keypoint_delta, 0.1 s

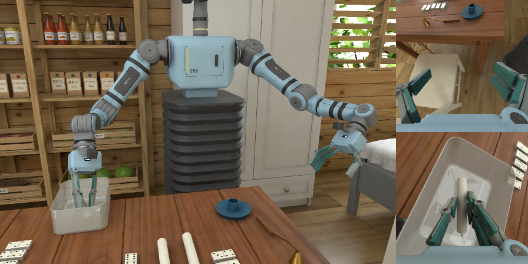R -313 407 730, 11 84 -53, -81 -22 -54, 20. L 404 359 839, -61 68 -41, -40 17 90, 120. Camera 438, 0 27 96, 100 0 0

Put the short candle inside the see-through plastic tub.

R500500500516505510484496489 L500500500
